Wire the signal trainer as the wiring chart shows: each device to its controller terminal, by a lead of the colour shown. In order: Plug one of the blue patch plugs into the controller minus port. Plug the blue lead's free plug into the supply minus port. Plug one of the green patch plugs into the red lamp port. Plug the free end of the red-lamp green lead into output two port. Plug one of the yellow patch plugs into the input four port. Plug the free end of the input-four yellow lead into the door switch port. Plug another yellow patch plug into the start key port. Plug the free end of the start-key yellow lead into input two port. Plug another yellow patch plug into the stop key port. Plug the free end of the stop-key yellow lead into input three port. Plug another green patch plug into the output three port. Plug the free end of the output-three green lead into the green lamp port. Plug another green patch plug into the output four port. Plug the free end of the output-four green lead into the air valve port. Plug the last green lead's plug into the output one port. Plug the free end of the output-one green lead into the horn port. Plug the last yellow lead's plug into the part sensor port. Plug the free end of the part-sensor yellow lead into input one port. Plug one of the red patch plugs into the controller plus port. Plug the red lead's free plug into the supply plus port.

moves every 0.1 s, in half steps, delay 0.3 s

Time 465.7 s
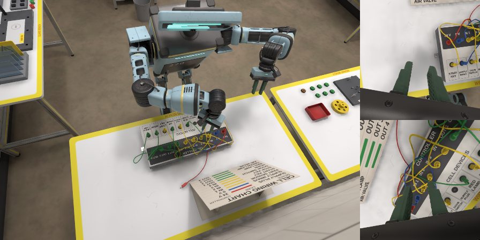C562 R549712346499599484416508554028e475671371 L615696395499590457400500503028e661672476

hold
R500500500500500500500
R498500499501502498500
R490502491503514497500
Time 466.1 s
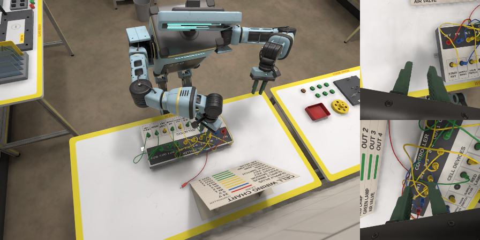C562 R546712344499599488425507566028e474671370 L615696395499590457400500503028e661672476

R485502482506526494500
R481502479505532491500
R480504479505532491500
R482504477505532491500
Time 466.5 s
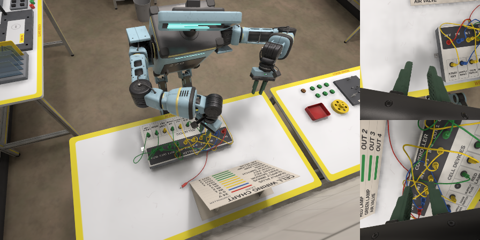C562 R545712343500599489428507569028e473671370 L615696395499590457400500503028e661672476

R483506476506532489500
R483506476504532489500e473502498
R483506476502532488500
R483508476502532488500
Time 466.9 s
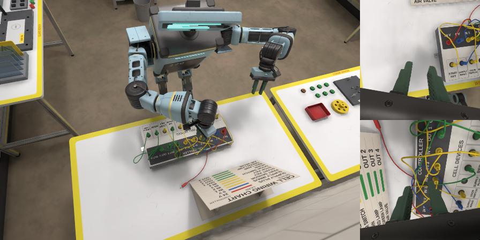C562 R541713338504600493448508585028e468673369 L615696395499590457400500503028e661672476

R483512476502532488500
R485508476499530489500
R483508476500532487500
R483508476502532488500
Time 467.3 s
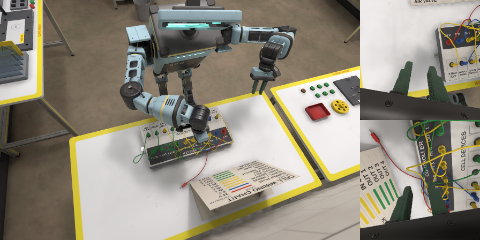C562 R537714333512599493471510595028e462675369 L615696395499590457400500503028e661671476

R481508473502532488500
R482508471500532487500
R483508474500530487500
R483508476502530488500
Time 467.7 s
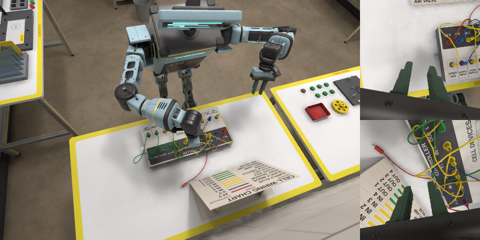C562 R534716328518598490495511599028e457677369 L615696395499590457400500503028e661671476

R483508474502532488500
R483508474499532489500
R483508474499532489500
R481508473502532488500
